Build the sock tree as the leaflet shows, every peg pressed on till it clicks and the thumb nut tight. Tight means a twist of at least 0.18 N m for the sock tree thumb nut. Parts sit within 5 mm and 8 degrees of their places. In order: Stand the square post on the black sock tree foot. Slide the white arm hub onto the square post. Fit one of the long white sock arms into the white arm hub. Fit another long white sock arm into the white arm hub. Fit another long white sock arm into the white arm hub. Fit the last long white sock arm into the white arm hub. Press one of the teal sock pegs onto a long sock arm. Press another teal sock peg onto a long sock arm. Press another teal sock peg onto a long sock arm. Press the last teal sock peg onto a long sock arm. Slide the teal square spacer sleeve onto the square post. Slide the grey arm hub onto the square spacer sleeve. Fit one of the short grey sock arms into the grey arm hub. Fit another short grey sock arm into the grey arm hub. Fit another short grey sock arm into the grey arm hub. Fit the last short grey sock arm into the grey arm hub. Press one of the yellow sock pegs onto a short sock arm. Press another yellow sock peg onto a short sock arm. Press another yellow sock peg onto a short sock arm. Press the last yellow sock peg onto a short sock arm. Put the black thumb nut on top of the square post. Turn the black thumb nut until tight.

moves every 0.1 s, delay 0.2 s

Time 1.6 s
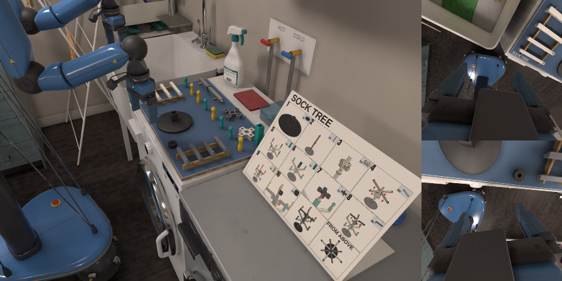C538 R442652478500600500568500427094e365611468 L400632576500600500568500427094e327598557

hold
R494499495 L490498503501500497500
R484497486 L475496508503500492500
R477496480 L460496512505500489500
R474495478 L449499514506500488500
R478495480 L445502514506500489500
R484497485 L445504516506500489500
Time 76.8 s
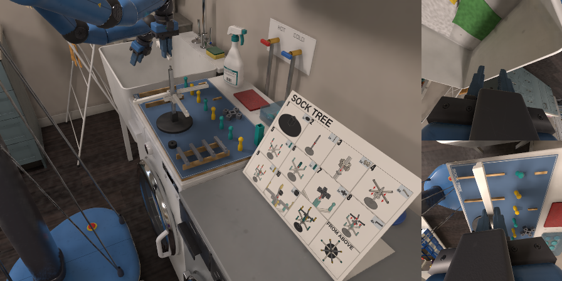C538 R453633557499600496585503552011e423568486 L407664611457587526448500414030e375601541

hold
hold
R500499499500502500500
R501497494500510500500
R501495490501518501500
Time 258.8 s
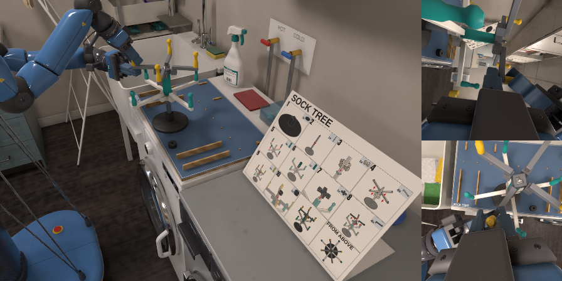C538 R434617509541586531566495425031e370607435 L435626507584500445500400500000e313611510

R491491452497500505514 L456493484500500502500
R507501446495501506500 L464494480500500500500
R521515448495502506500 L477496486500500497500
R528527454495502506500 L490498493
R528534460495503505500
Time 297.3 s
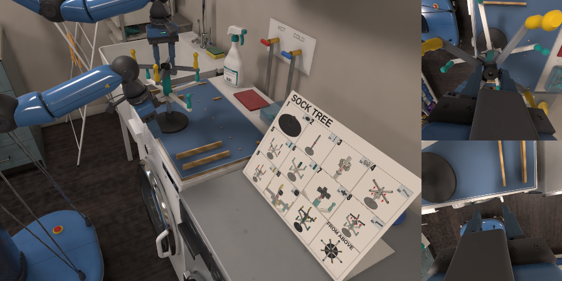C538 R454653458523597512545500411044e369610418 L459619507500600500593500537039e380571507

hold
hold
L499500499
L498501499500500500461
hold
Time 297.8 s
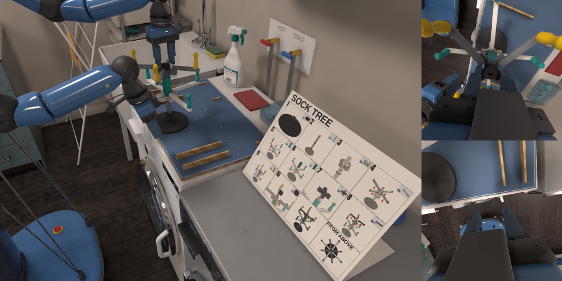C538 R454653458523597512545500411044e369610418 L459619507500600500583500555039e380570507

hold
hold
hold
hold
L500500500500504500500
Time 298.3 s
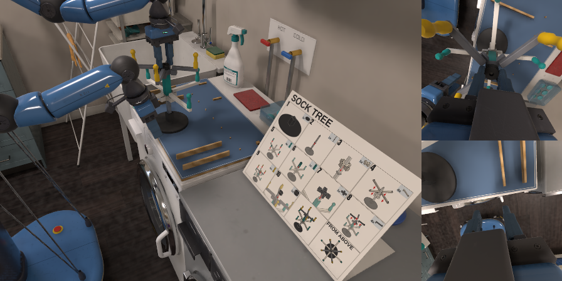C538 R454653458523597512545500411044e369610418 L459619506500600500583500555028e379571507

L500500500500522500500
L500500500500541500500
L500500500500549500500
L500500500500550500500
L500500500500550500500
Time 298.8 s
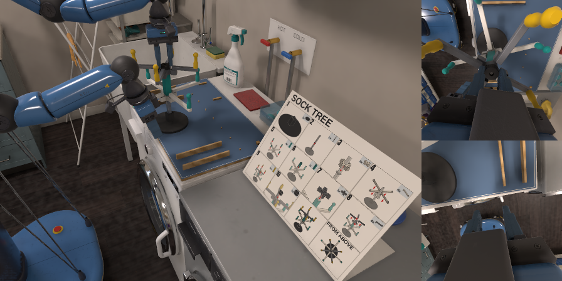C538 R454653458523597512545500411044e369610418 L459619506500600500599500516028e380571507

L500500500500550500500
L499500500500550500500
L499500500500551500500
L500500500500551500500
L500500500500550500500
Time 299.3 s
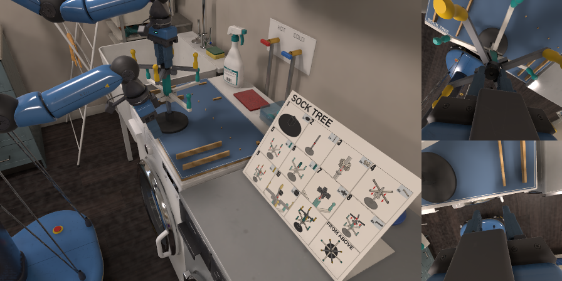C538 R454653458523597512545500411044e369610418 L459619506500600500570500428028e380571507

L500500500500550500500
L500500500500549500500
L500500500500539500500
L500500500500527500500
L500500500500514500500
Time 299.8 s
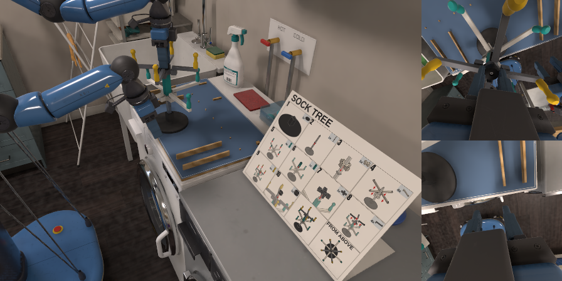C538 R454653458523597512545500411044e369610418 L459619506500600500484500401028e380571507

L500500500500505500500
hold
hold
L500500500500522500500
L500500500500540500500
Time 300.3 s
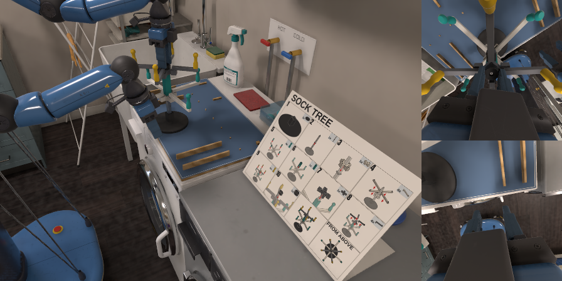C538 R454653458523597512545500411044e369610418 L459619506500600500467500406028e380571507

L500500500500529500500
L500500500500511500500
hold
hold
hold
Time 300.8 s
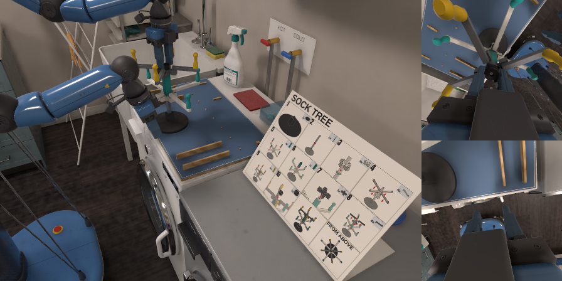C538 R454653458523597512545500411044e369610418 L459619506500600500434500425029e380571507

L500500500500497500500
L500500500500494500500
hold
hold
hold
L499500500
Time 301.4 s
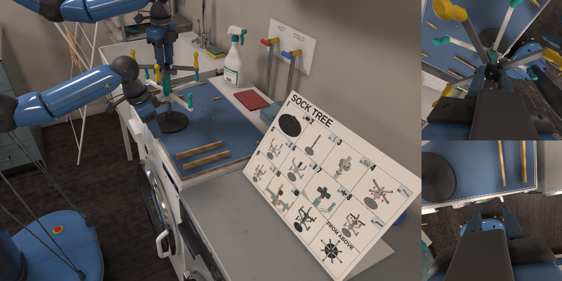C538 R454653458523597512545500411044e369610418 L459619506500600500438500422029e380570507

L499500500500499500517
hold
L500500500500500500500
hold
hold
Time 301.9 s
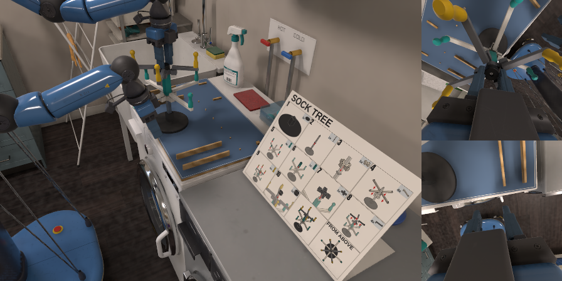C538 R454653458523597512545500411044e369610418 L459619506500600500439500421029e380571507

hold
hold
hold
R488496494 L501485501502500496500
R476492488 L502471501504501492500
R471491486 L502466501507501488500
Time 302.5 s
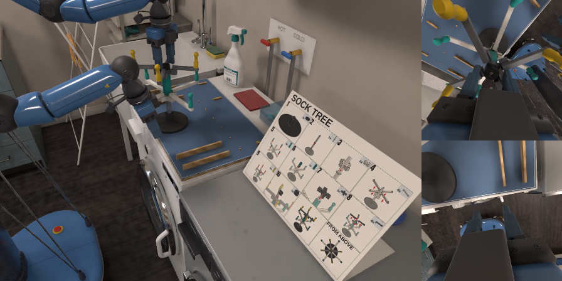C538 R454653458523597512545500411044e369610418 L459618506500600500439501421046e380571507

R471492486 L502467501508500485500
R477493489 L501474501507499486500
R485495493 L501483501505499490500
R493498497 L502492501
hold
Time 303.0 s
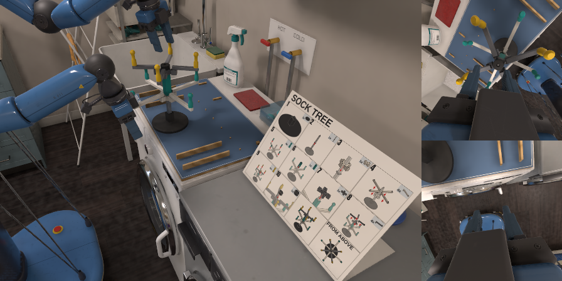C538 R439649451523596512545500411044e356612412 L460602507524596512442525423046e374578504

L502500501500500500500
L500500500
hold
hold
hold
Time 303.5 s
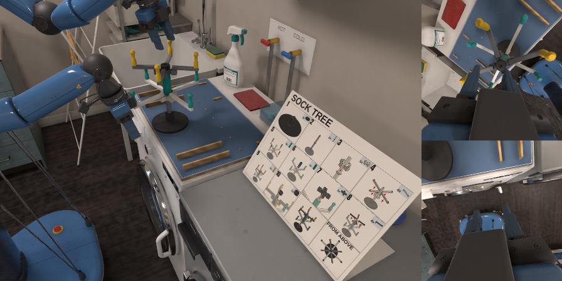C538 R439649451523597512545500411044e354612412 L461601507526596513442527423046e373579503

hold
hold
hold
L500500500
hold
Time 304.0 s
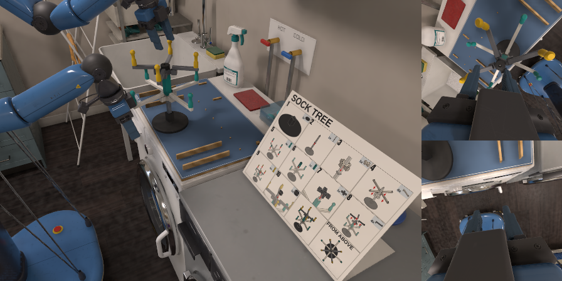C538 R439649450523597512545500411044e354612412 L461601507526596513442527423046e373579503

hold
hold
hold
hold
hold
hold
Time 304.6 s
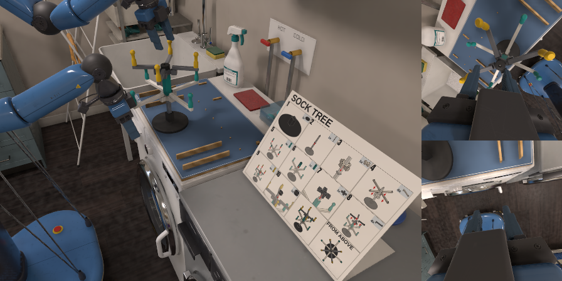C538 R438649450523597512545500411044e354612412 L461601507526596513442527423046e373579503

done
